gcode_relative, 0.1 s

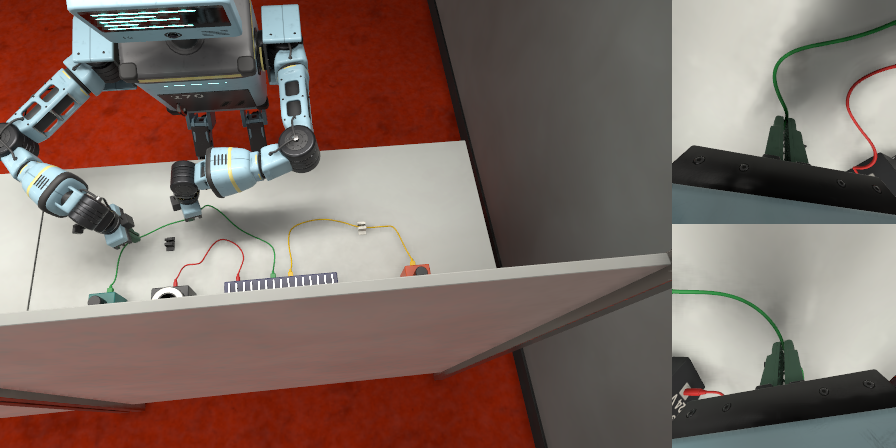R 493 -229 53, -5 19 -98, -95 -31 -1, 4. L 438 -71 52, 6 -18 -98, 95 30 0, 4. Base. Camera 1052 272 1341, -39 6 -92, 10 100 3

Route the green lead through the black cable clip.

T1 G91 G1 X1.9 Y1.7 Z-1.8 A0.0 B0.0 C-2.7 S6.0
T2 G91 G1 X10.3 Y4.6 Z-1.6 A0.0 B0.0 C-2.7 S6.0
